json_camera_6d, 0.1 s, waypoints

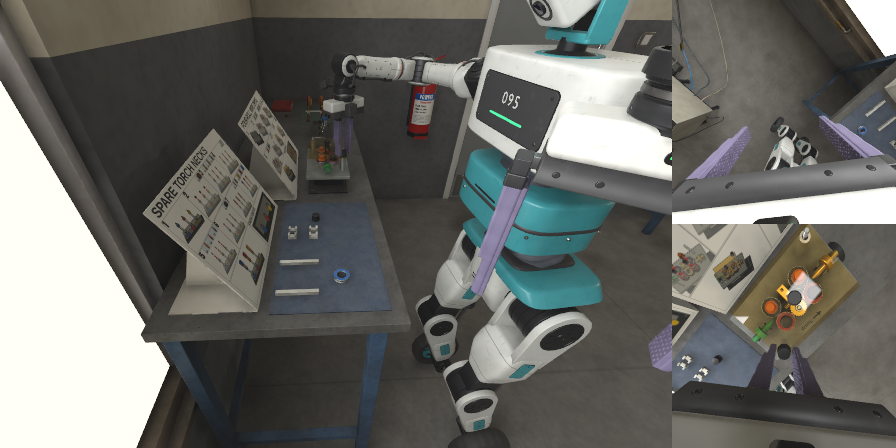R 23 -247 1017, 0 81 59, 79 -36 50, 28. L 204 77 270, -1 81 59, -84 -33 44, 128. Base. Camera 542, 1 -81 -59
{"right": {"position": [0.023, -0.247, 1.017], "rotation": [-0.619, -0.465, 0.633, 0.786, -0.362, 0.502], "gripper": 0.028}, "left": {"position": [0.204, 0.077, 0.270], "rotation": [-0.549, 0.486, -0.680, -0.835, -0.328, 0.441], "gripper": 0.128}, "base": [0.000, 0.000, 0.000]}

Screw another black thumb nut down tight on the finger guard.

{"right": {"position": [0.024, -0.248, 1.017], "rotation": [-0.615, -0.467, 0.636, 0.789, -0.359, 0.499], "gripper": 0.021}, "left": {"position": [0.204, 0.076, 0.270], "rotation": [-0.551, 0.485, -0.679, -0.835, -0.328, 0.442], "gripper": 0.128}, "base": [0.000, 0.000, 0.000]}
